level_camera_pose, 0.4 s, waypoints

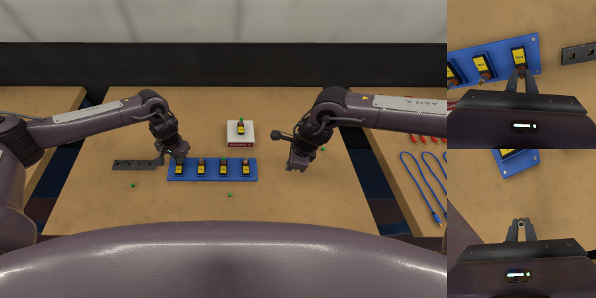R 235 586 273, 0 100 -1, 27 0 96, 13. L -180 641 327, 0 100 0, -96 0 28, 15. Base. Head 0 60. Camera 704, 0 86 50, 100 0 0
R559646318500600499527500596013 L455660332500600500404500528015 B500500500 E500500

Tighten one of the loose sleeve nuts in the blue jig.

R536646326501600500453500588000 L455660332500600500432500573000 E501500
